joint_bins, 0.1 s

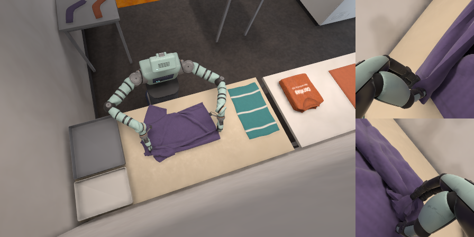R joints 84 77 -65 102 -143 61 -141, 667 -266 34, 17 2 -99, 98 8 17, 44, tips 13 11 105, 17 67 106, 3 67 106. L joints 73 68 -40 84 83 -72 47, 702 325 46, 9 -1 -100, -99 9 -9, 0, tips 16 -36 103, 19 -48 106, 7 -45 105. Torso joints 108. Base. Camera 977 -164 1430, -32 13 -94, 30 95 3

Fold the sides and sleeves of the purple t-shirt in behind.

128 128 128 128 128 128 128 154 128 128 128 128 128 128 128 128 128 128 128 128 128 128 128 128 0 128 128 128 128 128 128 128 128 128 128 128 128 128
